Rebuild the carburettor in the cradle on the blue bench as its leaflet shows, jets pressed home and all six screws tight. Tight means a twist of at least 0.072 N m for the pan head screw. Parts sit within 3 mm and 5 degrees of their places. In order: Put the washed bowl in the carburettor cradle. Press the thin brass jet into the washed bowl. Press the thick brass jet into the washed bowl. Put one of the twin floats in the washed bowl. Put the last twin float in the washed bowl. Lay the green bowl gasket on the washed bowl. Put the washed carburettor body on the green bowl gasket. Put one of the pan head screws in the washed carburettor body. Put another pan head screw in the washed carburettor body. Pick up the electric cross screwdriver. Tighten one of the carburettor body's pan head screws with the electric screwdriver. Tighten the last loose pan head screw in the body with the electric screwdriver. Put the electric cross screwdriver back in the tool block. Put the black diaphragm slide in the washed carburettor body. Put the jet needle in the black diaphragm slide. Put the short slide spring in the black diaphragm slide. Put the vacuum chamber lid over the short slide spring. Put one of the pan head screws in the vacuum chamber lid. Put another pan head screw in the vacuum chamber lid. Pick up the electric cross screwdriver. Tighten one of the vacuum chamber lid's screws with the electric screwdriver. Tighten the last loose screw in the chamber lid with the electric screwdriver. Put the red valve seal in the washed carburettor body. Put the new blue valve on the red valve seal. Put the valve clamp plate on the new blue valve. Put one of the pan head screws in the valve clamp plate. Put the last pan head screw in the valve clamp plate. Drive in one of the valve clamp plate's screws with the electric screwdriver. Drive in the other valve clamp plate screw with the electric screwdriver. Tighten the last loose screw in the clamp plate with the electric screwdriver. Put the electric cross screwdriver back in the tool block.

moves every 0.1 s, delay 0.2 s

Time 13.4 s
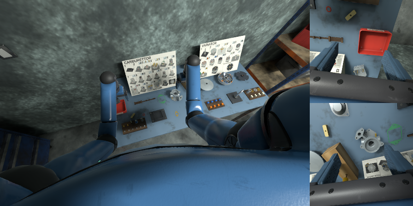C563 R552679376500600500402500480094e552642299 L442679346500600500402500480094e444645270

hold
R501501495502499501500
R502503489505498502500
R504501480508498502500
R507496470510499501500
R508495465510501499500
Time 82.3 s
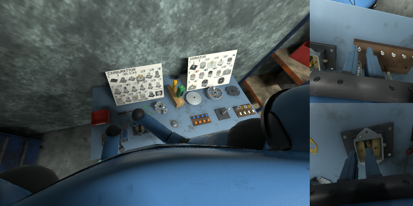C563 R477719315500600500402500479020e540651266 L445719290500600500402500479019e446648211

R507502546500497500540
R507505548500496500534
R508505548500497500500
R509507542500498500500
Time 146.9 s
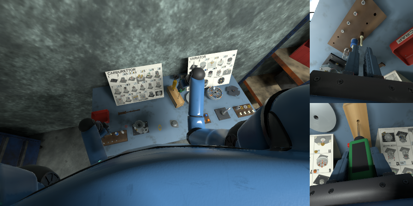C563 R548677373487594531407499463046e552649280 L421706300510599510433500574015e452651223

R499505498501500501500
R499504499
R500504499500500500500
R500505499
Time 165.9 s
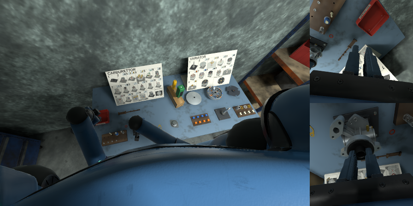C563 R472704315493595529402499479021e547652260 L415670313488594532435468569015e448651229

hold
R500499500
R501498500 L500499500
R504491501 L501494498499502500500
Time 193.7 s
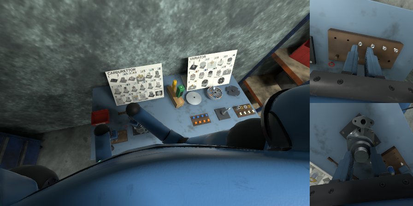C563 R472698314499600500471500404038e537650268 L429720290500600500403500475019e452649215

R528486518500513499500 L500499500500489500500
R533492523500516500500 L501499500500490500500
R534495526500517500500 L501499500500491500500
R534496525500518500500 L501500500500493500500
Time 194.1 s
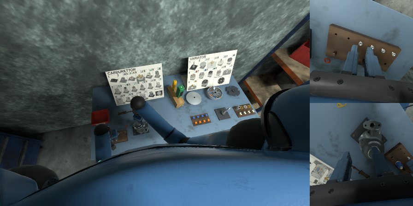C563 R481692320500600500457500410052e539650268 L429720291500600500408500462019e452649215

R533497525500518499500 L500500500500496500500
R532497525500518499500
R532496525500518499500
R533496524500518499500
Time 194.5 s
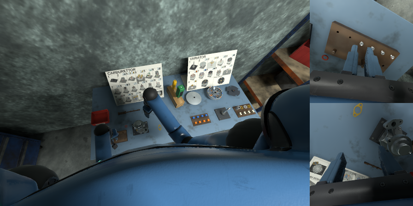C563 R496691332500600499434499425070e542651269 L429719290500600500411500454019e452649215

R535497525501518500500
R536496526501517500500
R534496525500515499500
R530496523500511499500
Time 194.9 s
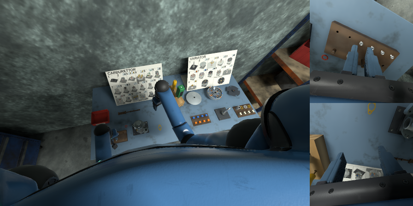C563 R511689343499600500416499446070e544650272 L429719290500600500411500454019e452649215

R525497519500507499500
R519497515
R512497509501501500500
L500500499
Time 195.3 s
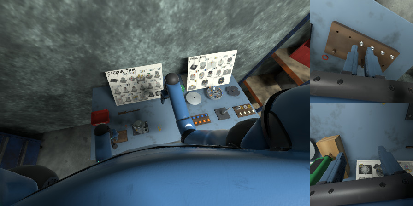C563 R525688353500600499409500459070e545649279 L429719290500600500411500454019e452649215

hold
R500500500
hold
L500503501
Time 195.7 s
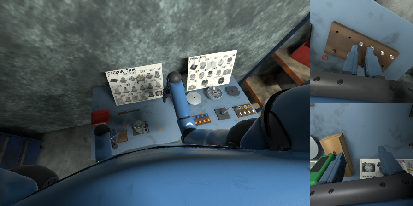C563 R526687354500600500408500460070e545649279 L429720290500600500411500454019e452649215

L501509502
L502512501
L501511500
L500509501
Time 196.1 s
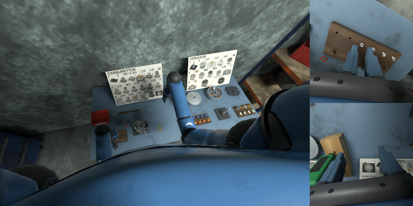C563 R526687354500600500408500460070e546649279 L430723291500600500411500454019e452649215

L500507501
L500504500
hold
L500500500
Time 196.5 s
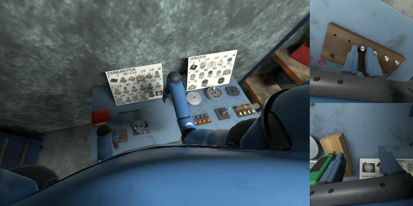C563 R526687354500600500408500460070e546649279 L430726291500600500411500454019e451650216

L500500500500500500481
hold
hold
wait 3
L500499500
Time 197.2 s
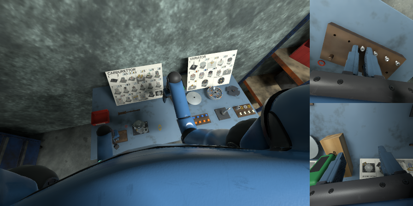C563 R526687354500600500408500460070e546649279 L430726291500600500411500454009e451650216

L500496500
L500492500
L500491500
L500491500
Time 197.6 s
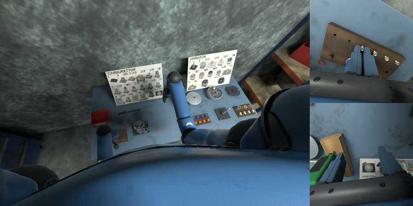C563 R526687354500600500408500460070e546649279 L430725291500600500411500454008e451649216

hold
L500498500
hold
hold
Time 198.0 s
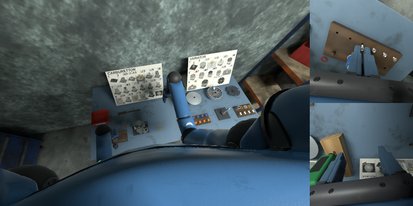C563 R526687354500600500408500460070e546649279 L430722291500600500411500454008e452649215

L505492500500497500500
L510485500500494499500
L514483501501491499500
L518483503501487499500
L520483506501485498500
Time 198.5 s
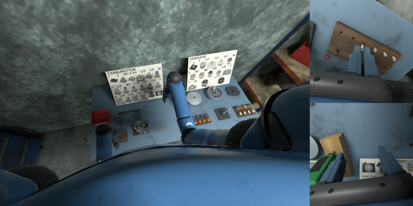C563 R526687354500600500408500460070e546649279 L432718291500600500414501448008e451649213

L521483509501484498500
L521484512500483498500
L521483514500483498500
L520482517500483499500
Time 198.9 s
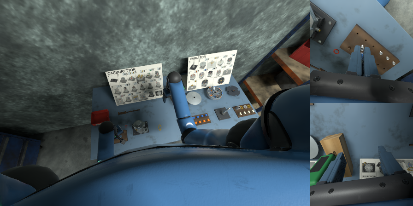C563 R526687354500600500408500460070e545649279 L440711294502600502427503432008e448649213

L520482520501482500500
L522482520501483500500
L523483520500484499500
L522486520500486499500
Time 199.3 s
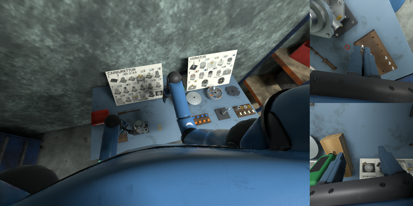C563 R526687354500600500408500460070e546649279 L451702302502600504451504413008e445651222

L520491518500489500500
L514501512500493500500
L507509506500497500500
L503507502500499500500
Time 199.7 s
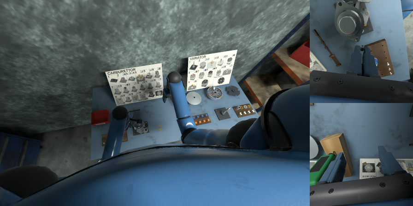C563 R526687354500600500408500460070e546649279 L459697310501600504467504406008e445652230

hold
hold
hold
L499503501
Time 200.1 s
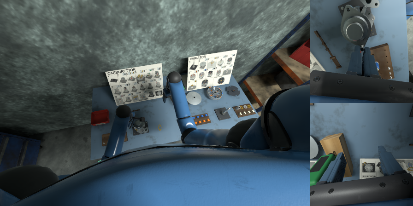C563 R526687354500600500408500460070e546649279 L461700312501600504470504405008e445652232

L498505501
L498504500
L499503500
L500503500
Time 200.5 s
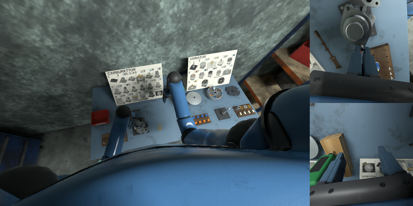C563 R526687354500600500408500460070e545649279 L461701312501600504470504405008e445652232

L501502500
L501502500
L500503500
R500500500
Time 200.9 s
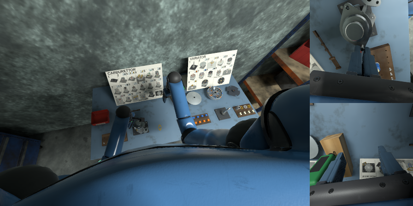C563 R526687354500600500408500460070e546649280 L461702312501600504470504405008e445652232

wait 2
L500502500
L500500500
L500499500
L499498500
L499497500
hold
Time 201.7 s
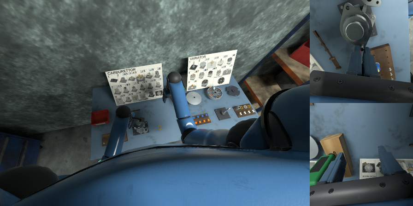C563 R526687354500600500408500460070e546649279 L461702312501600504470504405008e445652232

hold
hold
L501500500
hold
L501500499
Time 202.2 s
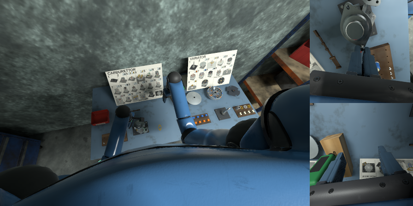C563 R526687354500600500408500460070e546649279 L460701312501600504470504405008e445652232

L500501499
L500502499
L500502500
L500501500
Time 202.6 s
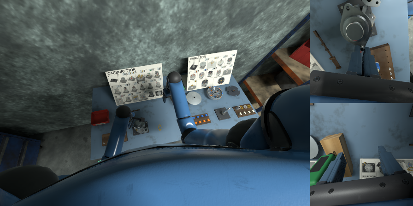C563 R526687354500600500408500460070e546649279 L461702312501600504470504405008e445652232

L499501500
L500501499
hold
L501501499
hold
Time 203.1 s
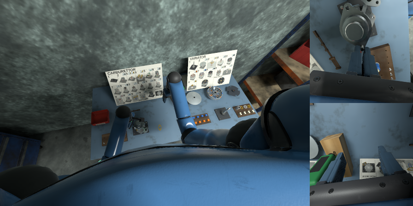C563 R526687354500600500408500460070e545649279 L461702312501600504470504405008e445652232

L501501500
L501501501
L500501501
L499500500
L499500500
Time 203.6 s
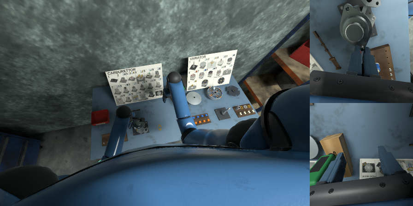C563 R526687354500600500408500460070e546649279 L461702312501600504470504405008e445652232

L500501499501500500500
hold
hold
hold
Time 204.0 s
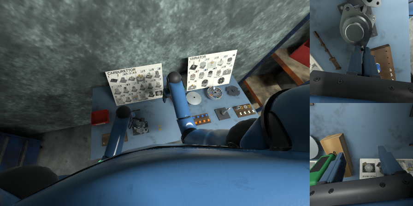C563 R526687354500600500408500460070e545649279 L461703312501600504470504405008e445652231

L500501500
L500503500500500500514
L500502500500500500504
hold
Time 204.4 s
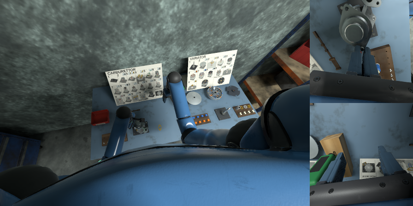C563 R526687354500600500408500460070e546649279 L461704312501600504470504405008e445652231

hold
hold
hold
L500498499
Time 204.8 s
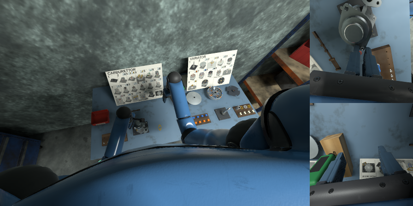C563 R526687354500600500408500460070e546649279 L461704312501600504470504405012e445652231

L499489499
L496482498500502500507
L489486494499507500500
L483495490499512501500
L479503488500515501500
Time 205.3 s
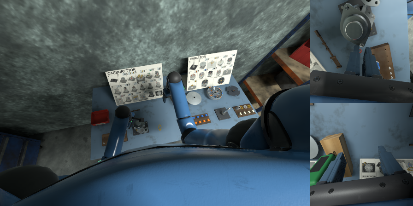C563 R526687354500600500408500460070e546649279 L460698311501600504467505406012e445652230

L478508487500517501500
L478510487499518501500
L478510487499517501500
L479510487499517501500
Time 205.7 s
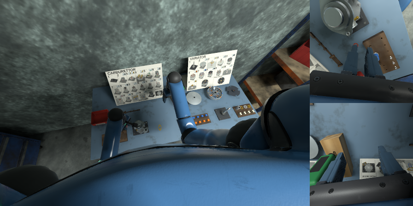C563 R526687354500600500408500460070e546649279 L450700306501600504445504416019e445651224

L480510488499518501500
L480510488500518501500
L480509488500518501500
L479509486499518501500
